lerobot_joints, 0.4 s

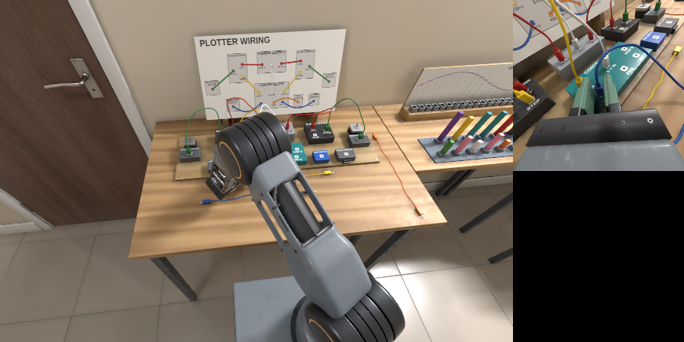R joints -29 53 104 -100 73 -23, 572 79 63, 68 -70 -20, -72 -70 0, 19. Torso joints 471. Base. Head -7 52. Camera 15 158 692, 62 -7 -78, -11 -99 0
{"j1.pos": -28.8, "j2.pos": 52.9, "j3.pos": 103.7, "j4.pos": -99.6, "j5.pos": 73.3, "j6.pos": -23.4, "grip.pos": 20, "t1.pos": 470.6, "forward.pos": 0.0, "left.pos": 0.0, "turn_left.pos": 0.0, "pan.pos": -6.5, "tilt.pos": 51.5}

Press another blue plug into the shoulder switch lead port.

{"j1.pos": -29.6, "j2.pos": 52.4, "j3.pos": 104.3, "j4.pos": -98.8, "j5.pos": 73.5, "j6.pos": -23.3, "grip.pos": 25, "t1.pos": 471.1, "forward.pos": 0.0, "left.pos": 0.0, "turn_left.pos": 0.0, "pan.pos": -6.5, "tilt.pos": 51.5}
